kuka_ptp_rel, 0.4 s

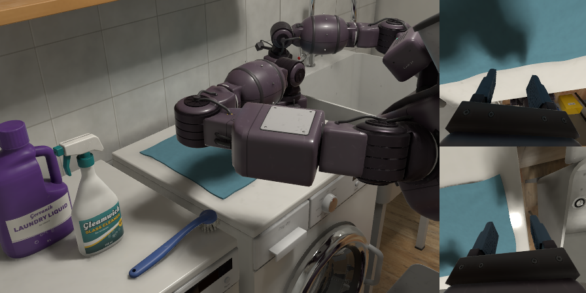R joints 113 63 -70 81 -95 85 -135, 842 -219 941, 17 -1 -98, -1 -100 1, 61. L joints 116 53 -71 118 92 -92 66, 594 32 930, 0 1 -100, -43 -90 -1, 58. Torso joints 95. Camera -145 1006 1544, 63 -61 -47, -71 -70 -4

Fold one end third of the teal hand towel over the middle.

R: PTP_REL {A1 -0.80, A2 -6.44, A3 -1.22, A4 -9.55, A5 -2.33, A6 -3.70, A7 -3.22}
L: PTP_REL {A1 2.78, A2 -14.63, A3 -2.63, A4 -13.35, A5 -1.99, A6 0.73, A7 11.81}
SET_torso({t1 1.1})
